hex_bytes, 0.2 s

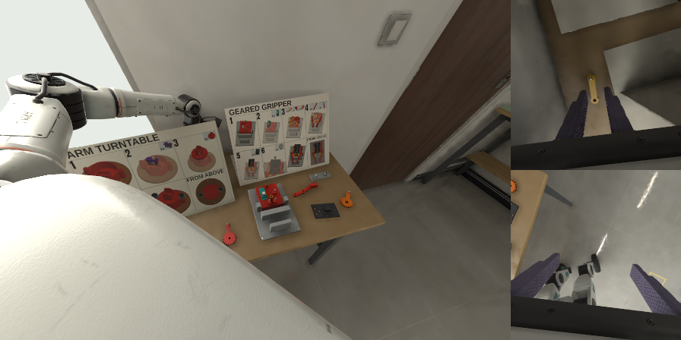R 393 273 -31, 0 100 0, 52 0 -85, 128. L -219 537 528, -1 100 2, 21 2 -98, 30. Base. Head 34 49. Camera 569, 0 75 66, 100 0 0

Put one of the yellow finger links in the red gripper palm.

8008008008008008000008467FE886800800800C3A800800800800800
